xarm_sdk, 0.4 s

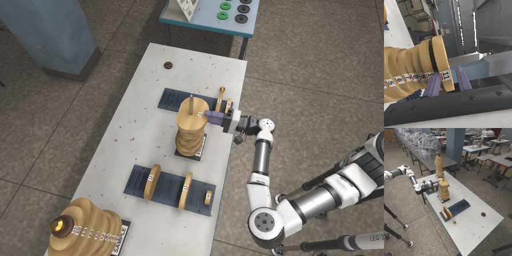R 753 -121 299, 100 0 1, -1 0 100, 34. Base. Camera 697 348 1057, 11 -47 -88, -97 -25 1
arm.set_servo_cartesian([753.4, -121.5, 298.8, 89.6, 0.2, 90.3])
arm.set_gripper_position(262)
base.move(0.0, 0.0, 0.0)

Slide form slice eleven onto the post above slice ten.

arm.set_servo_cartesian([753.8, -121.3, 297.6, 89.7, 0.3, 90.2])
arm.set_gripper_position(190)
base.move(0.1, 0.0, 0.0)
